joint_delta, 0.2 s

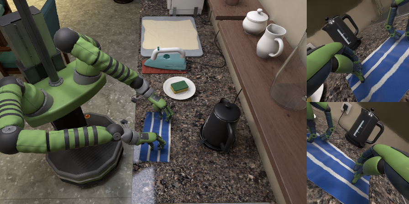R joints 17 69 55 90 75 -24 -145, 728 97 22, 20 24 -95, 62 73 31, 21, tips 14 24 146, 23 60 144, 6 59 144. L joints -58 63 -74 129 -21 -33 58, 636 260 23, 30 8 -95, -92 -24 -31, 21, tips 15 -23 147, 23 -59 143, 6 -60 143. Torso joints 480. Camera 1096 -303 991, -45 47 -76, 72 70 1

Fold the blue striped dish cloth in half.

R505506515536372445649504t501495500i500500500m500500500 L541479506489450453477501t499503499i500500500m500500500
